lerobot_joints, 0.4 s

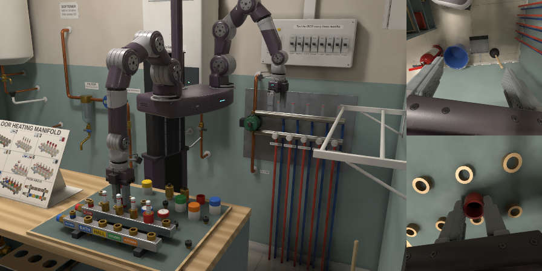R joints 77 44 53 80 -2 3 2, 130 -493 899, 0 0 -100, 97 22 0, 31. L joints 15 1 33 120 0 26 -15, 323 257 1154, 0 0 -100, 0 100 0, 94. Torso joints 910. Base. Camera 1166 -1248 1505, -62 73 -28, 76 65 0
{"right_j1.pos": 76.9, "right_j2.pos": 44.4, "right_j3.pos": 53.2, "right_j4.pos": 79.6, "right_j5.pos": -2.3, "right_j6.pos": 2.9, "right_j7.pos": 2.4, "right_grip.pos": 33, "left_j1.pos": 14.7, "left_j2.pos": 1.0, "left_j3.pos": 33.1, "left_j4.pos": 119.5, "left_j5.pos": 0.0, "left_j6.pos": 26.5, "left_j7.pos": -14.8, "left_grip.pos": 100, "t1.pos": 909.9, "forward.pos": 0.0, "left.pos": 0.0, "turn_left.pos": 0.0}

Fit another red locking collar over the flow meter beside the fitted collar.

{"right_j1.pos": 75.9, "right_j2.pos": 38.7, "right_j3.pos": 52.3, "right_j4.pos": 83.7, "right_j5.pos": -1.8, "right_j6.pos": 5.3, "right_j7.pos": 1.2, "right_grip.pos": 22, "left_j1.pos": 14.7, "left_j2.pos": 1.0, "left_j3.pos": 33.1, "left_j4.pos": 119.5, "left_j5.pos": 0.1, "left_j6.pos": 26.5, "left_j7.pos": -14.8, "left_grip.pos": 100, "t1.pos": 909.9, "forward.pos": 0.0, "left.pos": -0.2, "turn_left.pos": 0.0}
